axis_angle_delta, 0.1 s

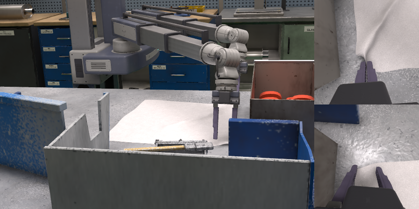R 586 -920 28, -1 -35 -94, -100 4 0, 42. L 592 -553 33, -3 -40 -92, -100 5 1, 2. Camera 699 -2167 550, -24 92 -31, 97 23 -5

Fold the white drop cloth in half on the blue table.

right position: 0.0 0.0 -1.5
left position: 0.0 0.1 -1.6; rotation: -0.97 -0.21 -0.10 0.1; gripper: 0.0
